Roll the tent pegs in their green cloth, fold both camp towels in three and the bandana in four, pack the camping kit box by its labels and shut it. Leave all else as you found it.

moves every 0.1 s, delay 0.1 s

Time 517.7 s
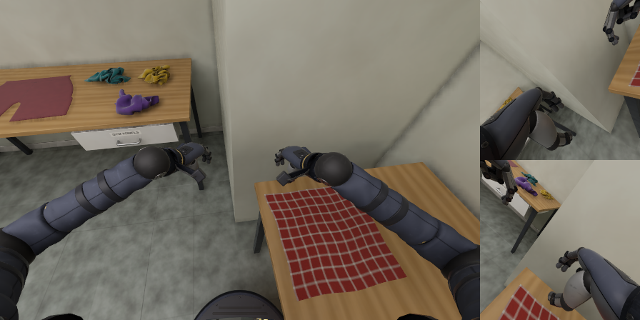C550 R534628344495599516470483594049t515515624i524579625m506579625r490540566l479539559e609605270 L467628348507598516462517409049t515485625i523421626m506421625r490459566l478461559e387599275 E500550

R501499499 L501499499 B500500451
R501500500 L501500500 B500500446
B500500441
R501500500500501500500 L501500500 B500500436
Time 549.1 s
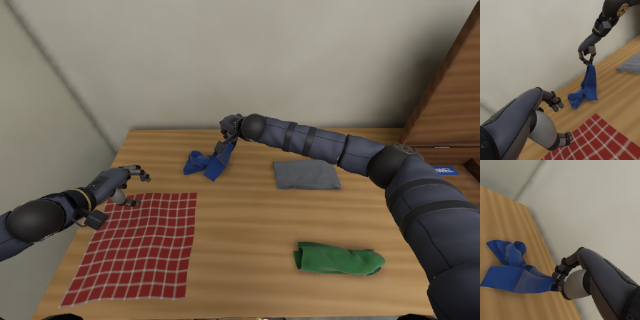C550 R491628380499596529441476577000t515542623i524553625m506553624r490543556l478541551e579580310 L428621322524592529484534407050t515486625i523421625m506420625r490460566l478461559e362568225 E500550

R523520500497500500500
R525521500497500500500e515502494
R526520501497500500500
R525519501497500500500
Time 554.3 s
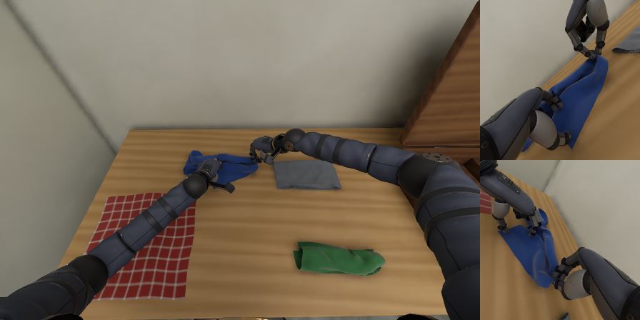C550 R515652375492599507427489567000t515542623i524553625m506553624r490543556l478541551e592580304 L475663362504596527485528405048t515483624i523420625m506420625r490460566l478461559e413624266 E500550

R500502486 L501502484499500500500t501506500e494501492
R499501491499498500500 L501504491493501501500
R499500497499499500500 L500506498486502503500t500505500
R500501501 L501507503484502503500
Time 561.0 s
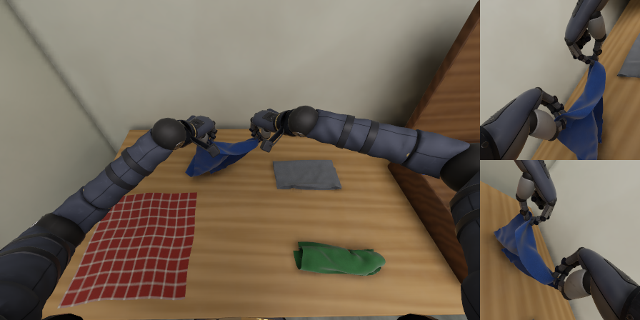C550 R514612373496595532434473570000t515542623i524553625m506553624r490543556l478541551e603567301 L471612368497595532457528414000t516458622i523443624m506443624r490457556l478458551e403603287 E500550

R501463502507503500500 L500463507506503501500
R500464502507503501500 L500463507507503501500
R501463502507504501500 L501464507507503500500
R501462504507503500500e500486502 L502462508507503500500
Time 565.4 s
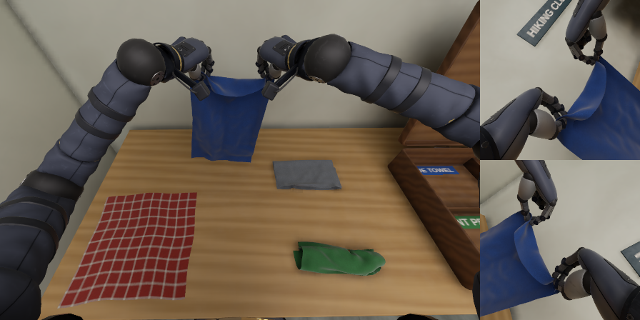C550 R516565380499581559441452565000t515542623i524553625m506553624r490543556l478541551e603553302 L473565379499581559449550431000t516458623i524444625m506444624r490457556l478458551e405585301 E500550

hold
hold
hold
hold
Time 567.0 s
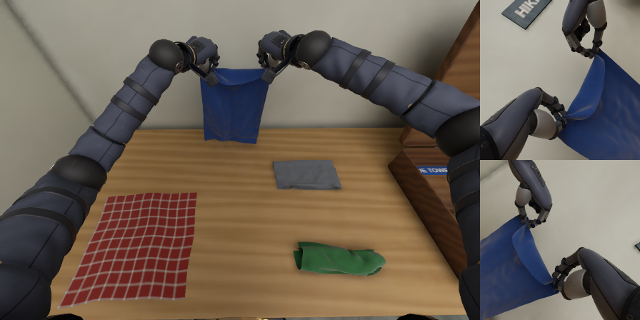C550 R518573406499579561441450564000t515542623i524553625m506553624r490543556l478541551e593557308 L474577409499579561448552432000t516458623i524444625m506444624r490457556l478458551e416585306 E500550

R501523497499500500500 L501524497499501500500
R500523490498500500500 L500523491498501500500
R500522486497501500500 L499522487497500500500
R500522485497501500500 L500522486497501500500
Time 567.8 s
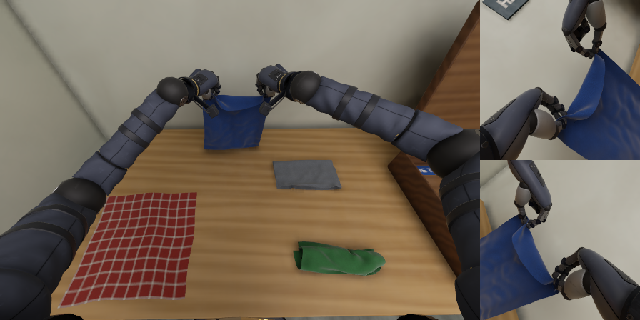C550 R518593398500583556443454568000t515542623i524553625m506553624r490543556l478541551e597567305 L474597401500583556447547430000t516458623i524444625m506444624r490457556l478458551e412596298 E500550

R500522478495501500500 L501520478495501500500
R501522478496501500500 L500521479495501500500e490508489
R500522479495501500500 L500522479495501500500e490507489
R500522479495501500500 L500522479495501500500
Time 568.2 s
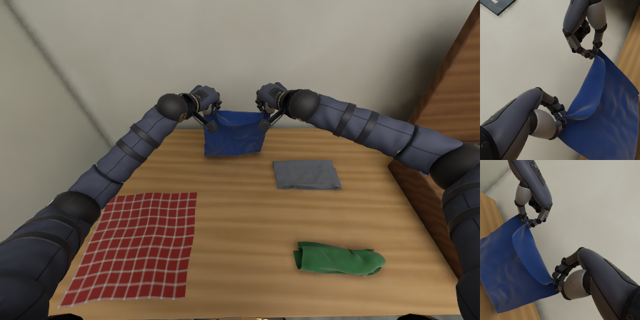C550 R519603388501587550444459572000t515542623i524553625m506553624r490543556l478541551e600572302 L474607391501587550446542427000t516458623i524444625m506444624r490457556l478458551e408600294 E500550

R500522479495501500500 L501522479495501500500
R500523478495501500500 L501521479495501500500
R500522476494501500500e505507494 L500521477495502501500
R501523474493501500500e506506493 L500522475494502501500
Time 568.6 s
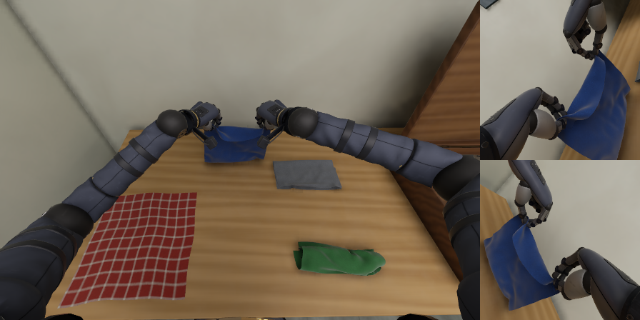C550 R519613378501590543445464576000t515542623i524553625m506553624r490543556l478541551e603576299 L474617382502590543445537425000t516458623i524444625m506444624r490457556l478458551e405604288 E500550

R500524473493501500500e506508492 L500523473493501500500
R501524473493501500500e505508492 L501522473493501500500
R500523473493501500500e505507493 L501522474493501501500
R501523473493501500500 L501522474493501501500
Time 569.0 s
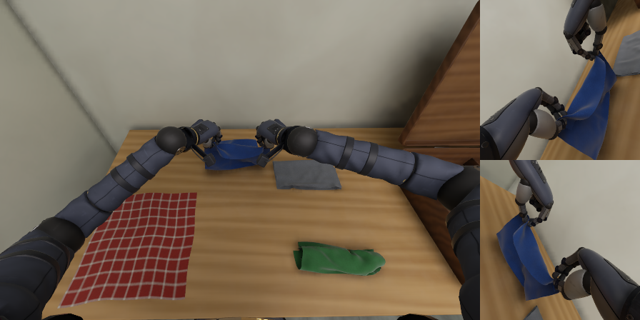C550 R519624366502594534447472580000t515542623i524553625m506553624r490543556l478541551e605580295 L475627370502594534443529423000t516458623i524444625m506444624r490457556l478458551e402607282 E500550

R500524473493501500500 L500523474492501500500
R500524473493501500500 L501522474492501500500
R500523472492501501500 L500520473492501501500
R500521471492501501500 L500519471492501501500
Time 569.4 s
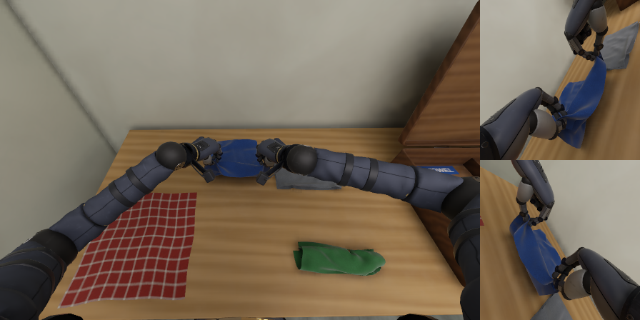C550 R519635354502597523448481583000t515542623i524553625m506553624r490543556l478541551e607584292 L475637358502597523442520421000t516458623i524444625m506444624r490457556l478458551e399610276 E500550

R500520471492501500500 L501518470492501500500
R500520471491501500500 L501518471491501500500
R501520471491501501500e504505493 L500518471491501501500
R501520471491501501500e504504493 L500518471491501501500
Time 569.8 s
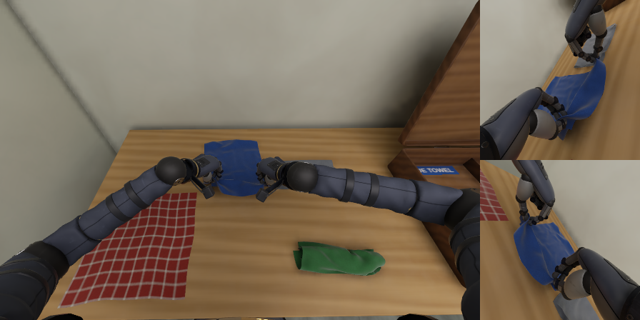C550 R519644341501599511449491586000t515542623i524553625m506553624r490543556l478541551e608588288 L475645344501599511440510420000t516458623i524444625m506444624r490457556l478458551e397612271 E500550

R501517471491500501500e503503494 L501515472491501501500
R500514472490500501500 L501511473490501501500
R501513473490501501500 L501510474490501501500
R500511475490501501500 L500510476490500501500
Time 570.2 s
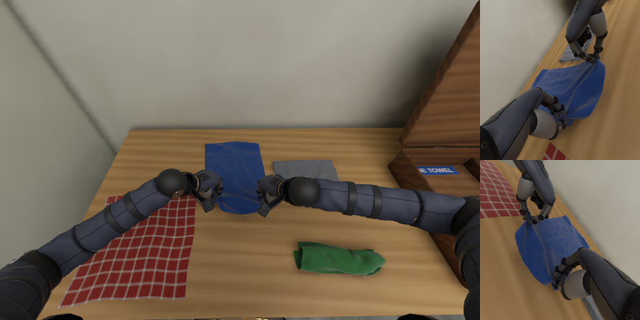C550 R520651327500600497450503587000t516542623i524553625m506553624r490543556l478541551e610589285 L475651331500600497439497421000t516458623i524444625m506444624r490457556l478458551e395613268 E500550

R500506485494500500500 L500506485
R500502495
hold
hold
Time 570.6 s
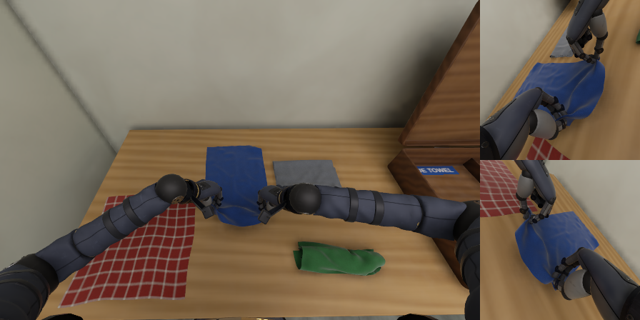C550 R520653322499599490451509586000t516542623i524553625m506553624r490543556l478541551e610590285 L475653326499599490439492421000t516458623i524444625m506444624r490457556l478458551e395613267 E500550

hold
hold
hold
R500500501
R499500501 L499500500
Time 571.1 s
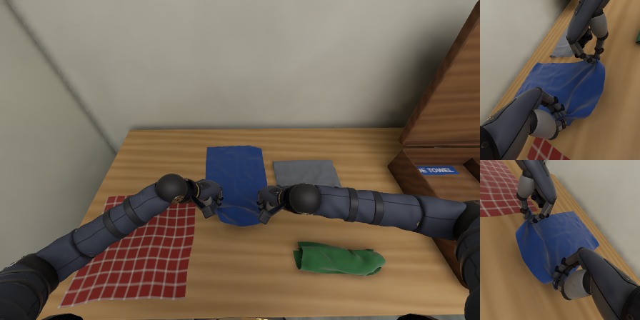C550 R520653322499599490450509586000t516542623i524553625m506553624r490543556l478541551e610590285 L475653326499599490439492421000t516458623i524444625m506444624r490457556l478458551e395613267 E500550

hold
hold
hold
R500505501501498500500 L501505501500499500500
R499510502501497500500 L501510501501497500500
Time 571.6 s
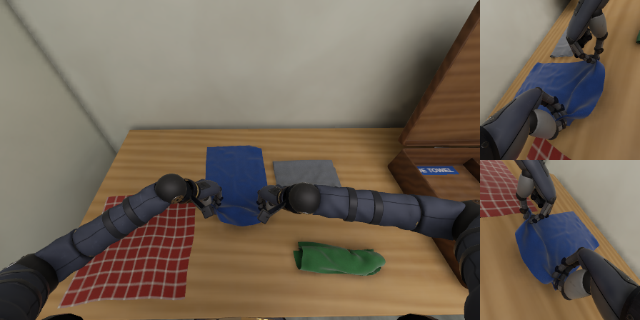C550 R519653322499599490450508586000t516542623i524553625m506553624r490543556l478541551e610590285 L475653326499600490440492421000t516458623i524444625m506444624r490457556l478458551e395613266 E500550

R499512502501496501500 L501512501501497500500
R499512502502496501500 L501512501501497501500
R499512502502496500500 L501512501502496501500
R499512502502496500500 L501512501503496500500
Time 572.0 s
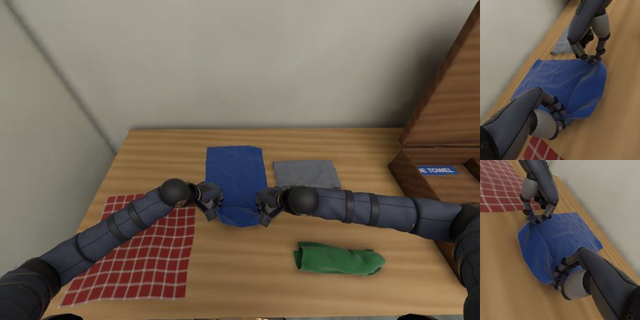C550 R519659323499600492445506583000t515542623i524553625m506553624r490543556l478541551e609592284 L476659327499600492443492418000t516458623i524444625m506444624r490457556l478458551e397615264 E500550

R500510502503497500500 L501511501504498499500
R500509502505498500500 L500509501505499499500
R500509502506499500500 L500508501505499500500
R500508502505499500500 L499508501505498500500
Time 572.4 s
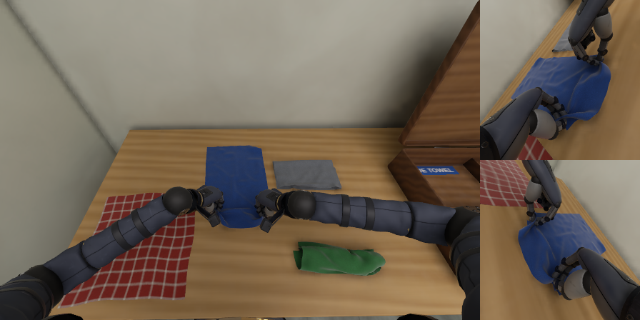C550 R519663324500600498442502581000t515542623i524553625m506553624r490543556l478541551e609594282 L476663328500600498446498416000t516458623i524444625m506444624r490457556l478458551e398617261 E500550

R500504502503499500500 L500505500504499500500
R500501501502500499500
hold
R500501500500500500500
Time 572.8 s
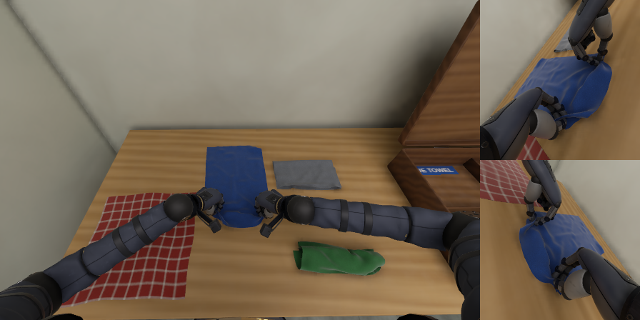C550 R519665325500600502441498581000t515542623i524553625m506553624r490543556l478541551e608596282 L476665328500600502447502415000t516458623i524444625m506444624r490457556l478458551e398618259 E500550

hold
Lm500504499
R502501498t500503499i499499499m500500499r500500501l501500501 L498501498t500497499i499502499m500501500r500501502l500501501
R503501496t500494501i500506501m500507501r500497504l501497503 L497501496t499505501i500496500m500496501r500502507l501503503
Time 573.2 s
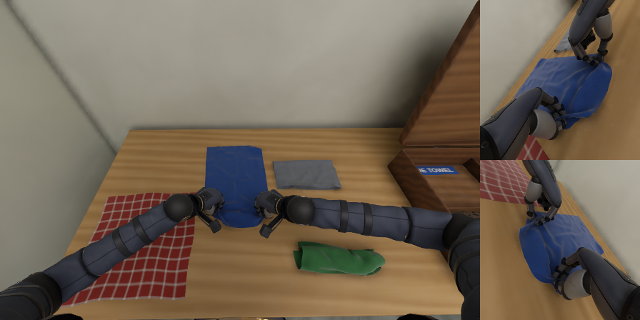C550 R519665325500600502441498581000t515542623i524553625m506553624r490543556l478541551e609595282 L476665328500600502447502415000t516458623i524444625m506444624r490457556l478458551e398618259 E500550

R504501495t500488502i500510501m500511502r500498508l501498505 L496501495t499511502i500493501m500492501r500502506l501502507
R504501495t500487502i500510500m500510501 L496501495t499513502i500492501m500492501
Rt499488501i500509500r500500504l500500503 Lt500511501m500496500r500500502l500500504
Rt499490501i500504500r500500502 L499502499t500509500i500496500r500500502
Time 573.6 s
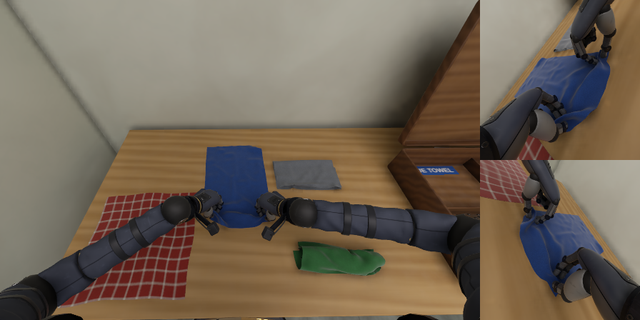C550 R520665323500600502441498581015t515533624i524563625m507564625r490540564l479539556e610595280 L475665326500600502447502415016t515468624i523437625m506436625r490459562l479461558e396618257 E500550

Ri500501500r500500502l500500502 Lr500500502l500500502
Rt500494501i500499500 L500502500t500505501r500500502
R501502499t500497501i500501500l501500502 Lt500506501i501497500r500500502
R502502498t500497501i500502500m500501500 L499502498t500504501m500498500
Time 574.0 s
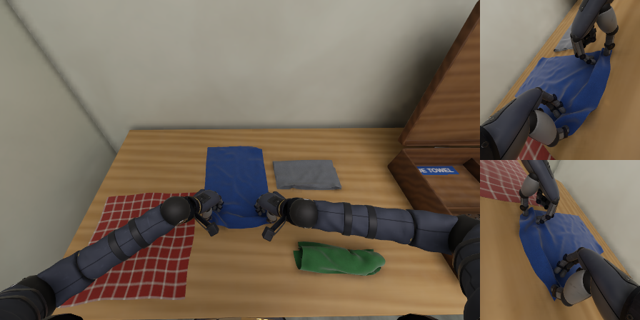C550 R520665323500600502441498581022t515529624i524565625m507565625r490540566l478539559e610595280 L475665326500600502447502415023t515473624i524434625m506436625r490459565l478461560e396618257 E500550

R503502496t500494500i500505500m500505500 L498502496t500505500i500495500m500494500
R504502495t500491500i500506500m500508500 L497502495t501506500i500494500m500492500
R504502495i500505500e503497499 L497502495m500493500
Rt500493501i500503500 Lt501506500i500496500
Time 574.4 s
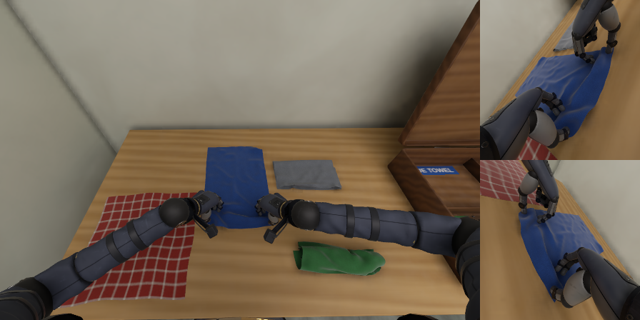C550 R521665322500600502441498581033t515524623i524572625m507572625r490540566l479539559e611594280 L474665324500600502447502415034t515477624i524428625m506428625r490459566l479461560e395617256 E500550

Rt500494501 L499502498t500505501
Rt500494501 L499502499
Rt500494501 Lt500504501
Rt500491501i500504500m500504500 L499502499t500508500i500497500m500496500
R501502498t500486500i500508500m500508500 L498502498t501514500i500493500m500492500
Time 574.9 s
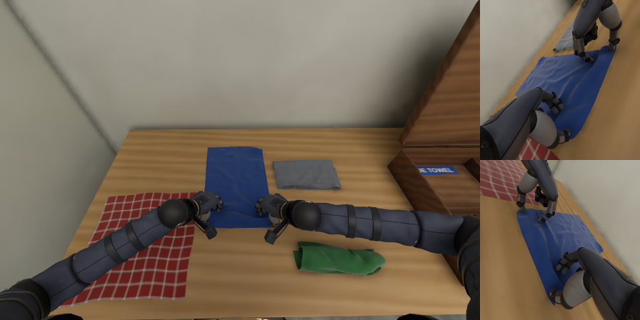C550 R521664321500600502441498581040t515520624i524574625m507574625r490540566l479539559e611594280 L473664324500600502447502415040t515480624i524425625m506426625r490459566l479461560e395617256 E500550

R503502497t500485500 L498502496t501514500
R504502496t500488500 L497502495t500512500
R504502496t499491500 L497502496
R503502497 L498502497
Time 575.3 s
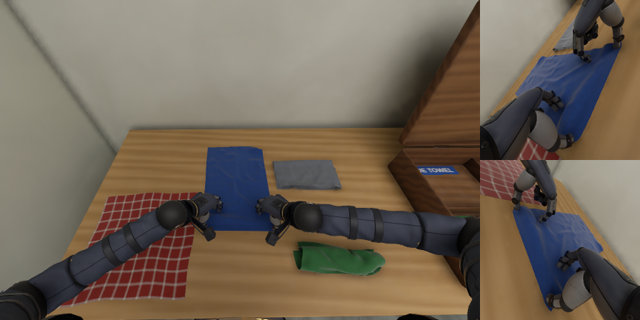C550 R522664320500600502441498581058t517508625i524581625m507581625r490540566l479539559e612594279 L473665323500600502447502415059t516493624i524419625m506419625r490459566l479461560e394617255 E500550

Rt498496499 L499501499t498501500
R501502499t499503500i500498500m500499500 Lt499495500i500502500m500502500l500500499
Rt500511500i500496500m500496500r500500498l500500498 Lt500488500i499504500m500504499r500500498l500500498
Rt500516500i500494500m500494499r500500497 Lt500484500i499506500m500506499r500500497l501500497
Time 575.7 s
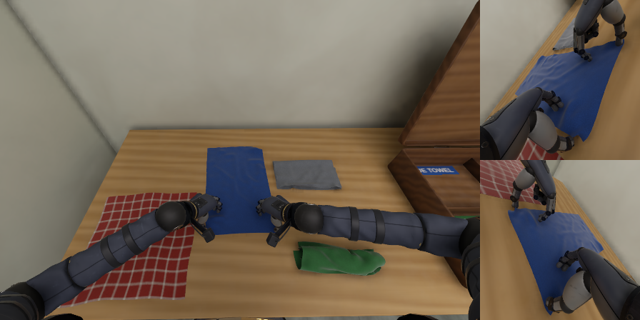C550 R523665320500600502441499581057t515507624i524579625m507580625r490540566l479539559e612594278 L472665322500600502447502415055t515491624i524421625m506420625r490459565l478461559e394617254 E500550

R501493500t500516499i500494500m500494499r500500497l501500497 L500492500i499506499m500505499r500500497
R501479501t500510499m500496499r500500497 L500478501i500505500m500504500r500500497l501499497
R499475506500504501500t500493500i500507500m500507501r500500502l500500502 L499475505500496499500t500508500i501493500m500494501r500500502l500500502e497495508
R499484513500510501500t500490501r500500502 L497484509500490499500r500500502l500500502
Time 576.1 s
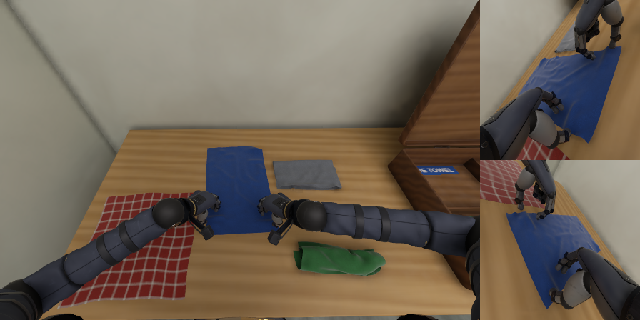C550 R523658320500600502443499582040t515520624i524575625m507576624r490540563l479539557e614591279 L472658323500600502449502414041t515480624i523425625m506424625r490460562l479460557e392615256 E500550

R499491518500514501500t500491501i500507500r500500502 L496491512500486499500l500501502
R499493519500515501500r500500501l500500501 L496493514500485499500r500500502l500500501
R499493519501515501500 L496493514501485499500m500499500l500500501
R499493519501515500500 L496493513501485500500
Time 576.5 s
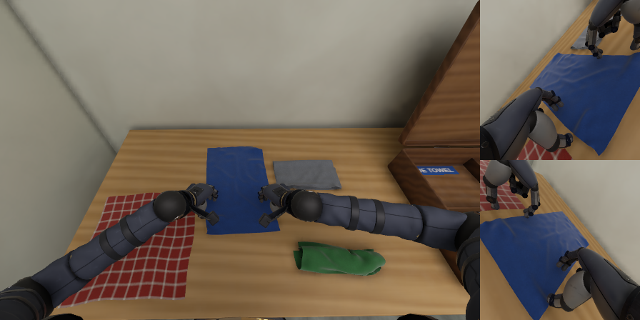C550 R522654328498600502462497593056t515511625i524582625m507582625r490540566l479539559e610594281 L470654328502600502469503405055t515488624i524418625m506418625r490460566l479461559e397618257 E500550

R499493518500515500500 L495493513500485500500
R499493518501514501500e488503510 L495493514500486499500
R500495514501511501500 L497495510501490500500
R500498506 L499498504501495500500
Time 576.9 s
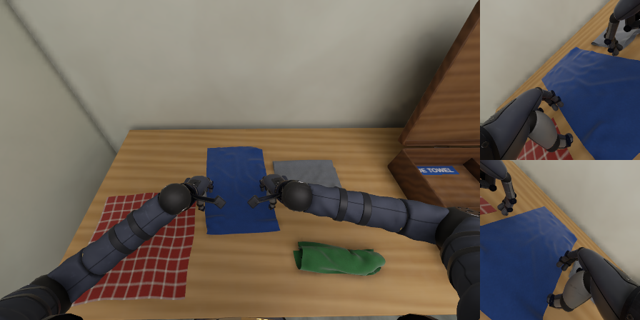C550 R522652336498600503482497598056t515511625i524582625m507582625r490540566l478539559e605596285 L468651334502600503489503401055t515489624i524418625m506418625r490460566l479461559e402621259 E500550

hold
hold
hold
hold
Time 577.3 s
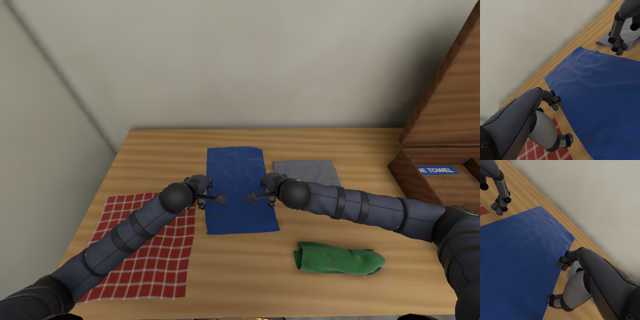C550 R522651336498600503483496598056t515511625i524582625m507582625r490540566l478539559e605596285 L468651334502600504490504401055t515489624i524418625m506418625r490460566l479461559e403621259 E500550

hold
L501500500
R501501500
hold
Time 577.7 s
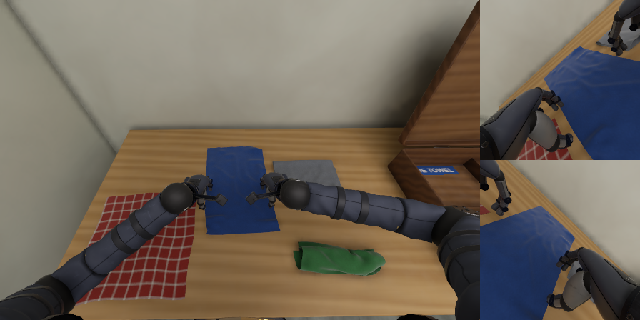C550 R522652336498600503483496598056t515511625i524582625m507582625r490540566l478539559e605596285 L469651334502600504490504401055t515489624i524418625m506418625r490460566l479461559e403621259 E500550

hold
R500500501 L501501501
R500505506 L502506505500498500500
R500510511 L504511509499497500500
R500513514499500500500 L505513511499496500500
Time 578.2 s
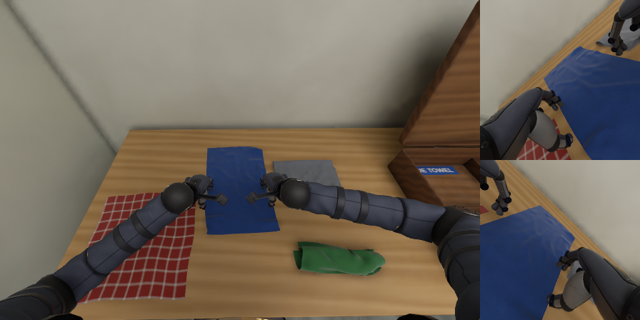C550 R522653338498600503483496598056t515511625i524582625m507582625r490540566l478539559e604597286 L469653336502600503492503400055t515489624i524418625m506418625r490460566l479461559e405622260 E500550

R500514514499501501500 L505513512500496500500
R500513514 L505513511500496499500
R500512513 L505513510500496499500
R500512508 L502512506
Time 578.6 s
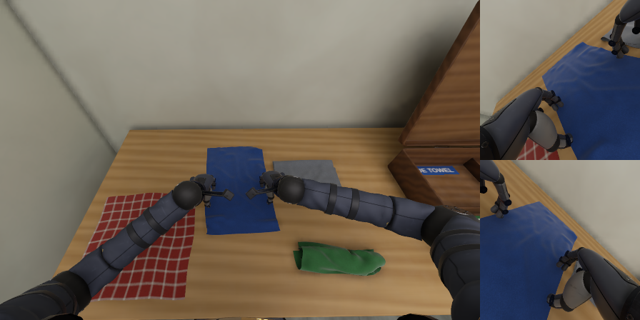C550 R522659344497600502483497599056t515511625i524582625m507582625r490540566l478539559e601598287 L471659340502600502498502400055t515489624i524418625m506418625r490460566l479461559e410624261 E500550

R500512502 L500511502500499500500
R500511499 L500511499
R500509499 L500511499
R500506500
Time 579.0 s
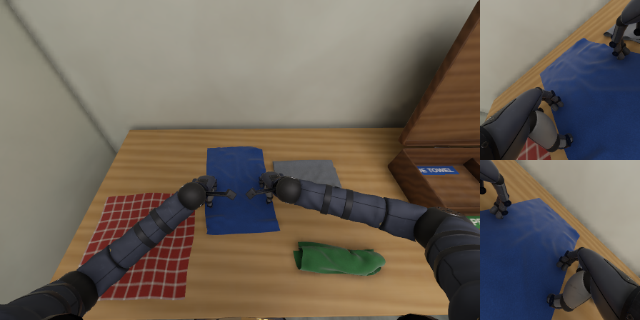C550 R522664345497600502483497599056t515511625i524582625m507582625r490540566l478539559e600600286 L472664341503600502499502400055t515489624i524418625m506418625r490460566l479461559e412625260 E500550

hold
L500503500
hold
Rt500505500i500496500m500496500 Lt500495500i500504500m500504500
R500503500t500506500i500495500m500495500 Li500505500m500505500
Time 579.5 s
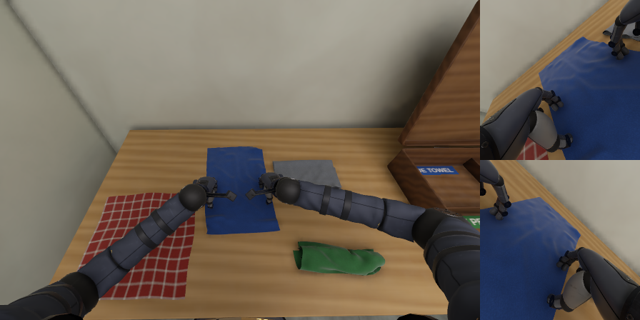C550 R522665346497600502483498599056t515511624i524582625m507582625r490540566l478539559e600600286 L472665342503600502499502400055t515488624i524418625m506418625r490460566l479461559e412625261 E500550

R500503501i500495500m500495500 L499503501t500495500i500505500m500505500
R500503502i500495500m500495500 L499503503t500495500i500505500m500505500
R500503503t501505500
Lt500495500
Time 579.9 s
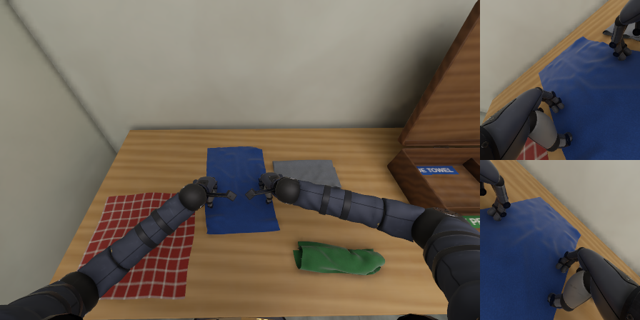C550 R522665346497600502483498599047t514513624i524575625m507575625r490540566l478539559e600600287 L472665342503600502499502400046t515486624i524425625m506425625r490460566l479461559e412625261 E500550

Rt501503500m500499500
Rt501508499i500497499m500496499r500500499l500500499 Lt500495500
Rt501514498i499494499m500494498r500500497l501500497 Lt500496500i500501500m500502500
Rt501514498i499494499m500494498 Lt500496500i500503500m500504500
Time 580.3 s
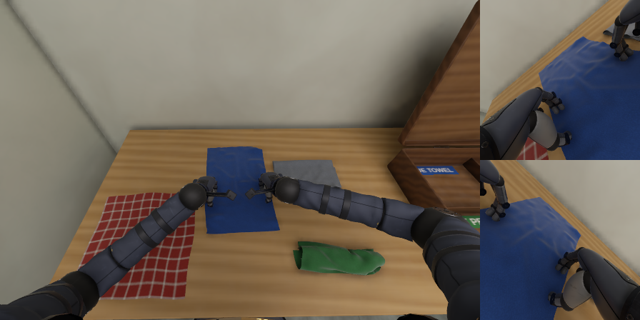C550 R522665346497600502483498599036t515520624i523571624m507570624r490540565l479539558e599600287 L472665342503600502499502400042t515484624i524426625m506426625r490460566l479461559e412625261 E500550

Rt501511498i500494499m500495499r500500497l501501497 L500503501t500488500i500504500m500505500
R501502502t501507499i500495500m500495500r500500497l501501498 L500503502m500505500
Rt500505500i500496500m500496500r500500497l500501498 L500503502t501495500i500504500m500505500
R500501502t499497502i501500501m500500502r500500504l500499504 L500503502t501495500
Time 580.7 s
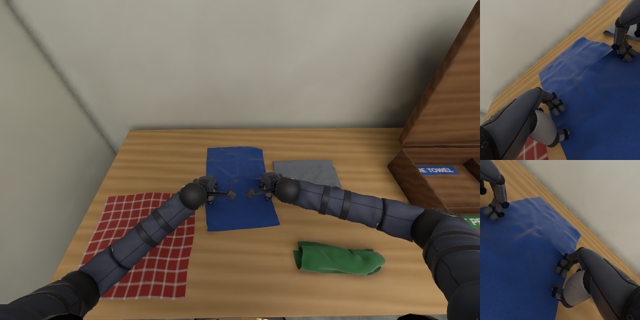C550 R522665347497600502483497599019t516531622i523564624m507564623r490540561l479540555e599600287 L472665343503600502499502400029t514475624i524431625m506433625r490460566l479461559e412625261 E500550

R500501502t499494502i501504501m500503502 Li500504500
Rt500500501i500500501m500500501 Lt501497499i499500500
Rt500506499i499496499m500496499r500501498l500501498 Lt501492498i499502500m500504499r500500498l500500499
Rt501510498i499493499m499494498r500500497l501500497 Lt500498500i500499500m500501500r499500500l501500500
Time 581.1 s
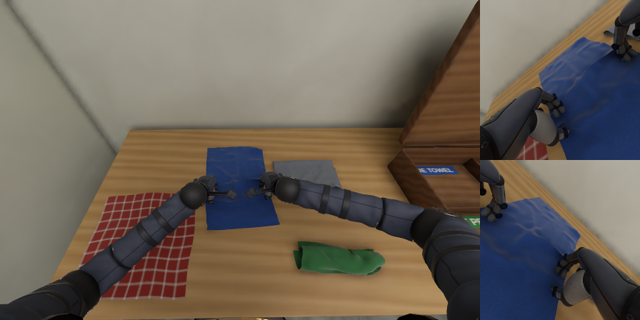C550 R522665347497600502483497599019t515530623i523564625m507564625r490540565l479539558e599600287 L472665343503600502499502400023t515472624i523433625m506435625r490460566l479461559e412625262 E500550

Rt501510498i500494499r500500497l501500497 Lt500495500i500502500m500502500r500500499l500500499
R500501501m500496499r500500497l501501498 Lt501492498i500504499m500503499r500500497l500500498
Rt500504499i500497499m500497500l500500498 L499502501t501489497i499506499m500505498
R499500501m500497500r500500497l500500498 Lt501491497r500500497l501499497
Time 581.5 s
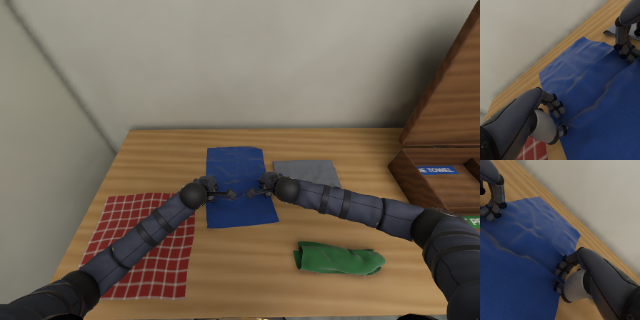C550 R522665347497600502483497599003t516540621i523558624m506558623r490540561l479540555e599600286 L472665343503600502499502400010t516464622i523437624m506439624r490460563l479461557e412625261 E500550

R499500501t500503500i500497500l500500498 L500501502t500495499i500503500r500500497
R499500501t500502500m500498500r500501497l500501498 L500500501t500497500i500502500m500502500l501499498
Rt500503500m500498500l500501498 Lr500500497l500500498
Rt500504499i499497500m500497500 Lt500497500i500502500m500503500l500500498
